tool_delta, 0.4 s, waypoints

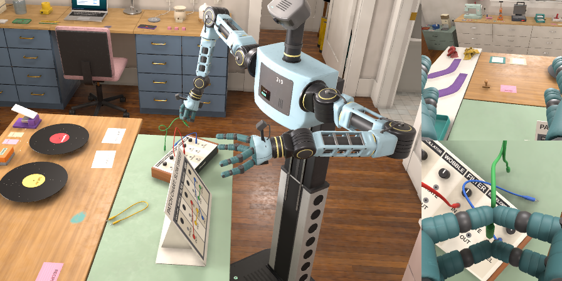R -103 1172 1982, -38 92 -9, -22 1 98, 0, tips 19 -5 111, 19 7 111, -19 5 110, -19 -6 110. L 53 743 1079, -99 15 -6, -6 0 100, 112, tips 19 66 131, 19 -66 131, -19 -66 131, -19 66 131. Base. Camera 1374, 1 54 84, 100 -2 0

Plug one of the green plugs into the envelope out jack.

R476477490486522513500t500507494i500489492m500490492r500509493 L500500500500500500500 B500500500
